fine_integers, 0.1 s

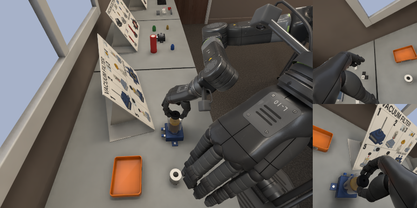R 508 -271 983, 0 0 -100, 71 -71 0, 29, tips 15 25 124, 24 70 126, 6 69 126, -10 40 66, -21 39 60. L 583 -16 1200, 0 0 -100, -100 0 0, 96, tips 15 12 123, 21 -106 124, 4 -106 125, -13 -107 122, -28 -104 102. Camera 716 47 1457, -26 -62 -74, -91 42 -3
50829,-27101,98282,28992,12051,36,2935,1532,2483,12447,2377,6956,12586,625,6879,12578,-1003,4008,6606,-2109,3885,5993,58344,-1562,120037,-22200,22197,11,9600,1501,1198,12309,2111,-10565,12424,400,-10619,12530,-1256,-10691,12154,-2814,-10437,10222

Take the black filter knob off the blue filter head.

50763,-27019,98263,28992,12063,15,1516,1582,3622,12150,2324,5936,12367,588,6134,12326,-1012,4028,6532,-2109,3885,5843,58327,-1508,120034,-22203,22195,7,9600,1501,1198,12309,2111,-10565,12424,400,-10619,12530,-1256,-10691,12154,-2815,-10437,10222
